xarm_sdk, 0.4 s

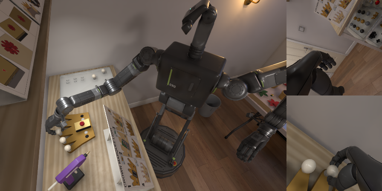R 533 -535 61, 0 1 -100, 80 -59 0, 27, tips 14 25 124, 24 66 126, 6 68 125, -10 40 59, -21 39 54. L 113 434 162, 36 27 -89, -77 63 -11, 60, tips 15 -9 124, 21 -84 125, 4 -84 125, -12 -85 122, -27 -84 111. Base. Camera 632 90 896, -58 -31 -75, -53 85 5
right.set_servo_cartesian([533.4, -535.0, 60.6, -180.0, -0.5, 53.6])
right.set_gripper_position(239)
right.move_thumb(14.5, 25.0, 124.0)
right.move_index(23.9, 66.2, 125.7)
right.move_middle(6.5, 67.7, 125.1)
right.move_ring(-9.6, 40.0, 59.1)
right.move_little(-21.0, 39.4, 53.8)
left.set_servo_cartesian([113.4, 433.9, 162.4, -172.8, 25.7, -126.2])
left.set_gripper_position(532)
left.move_thumb(15.3, -9.3, 124.4)
left.move_index(21.0, -84.5, 125.4)
left.move_middle(4.1, -84.2, 125.1)
left.move_ring(-12.4, -85.1, 121.6)
left.move_little(-26.6, -83.6, 110.7)
base.move(0.0, 0.0, 0.0)

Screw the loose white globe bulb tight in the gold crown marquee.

right.set_servo_cartesian([532.9, -534.8, 60.2, -179.8, -0.2, 6.7])
right.set_gripper_position(111)
right.move_thumb(16.6, 41.9, 119.6)
right.move_index(22.1, 55.3, 122.7)
right.move_middle(6.2, 59.4, 122.2)
right.move_ring(-10.1, 41.4, 56.5)
right.move_little(-21.3, 41.2, 50.8)
left.set_servo_cartesian([113.8, 434.5, 161.8, -172.8, 25.6, -126.2])
left.move_thumb(15.4, -9.0, 124.4)
left.move_index(21.0, -84.1, 125.6)
left.move_middle(4.1, -84.0, 124.8)
left.move_ring(-12.4, -85.8, 121.6)
left.move_little(-27.5, -86.8, 109.2)
base.move(0.0, 0.2, 0.0)
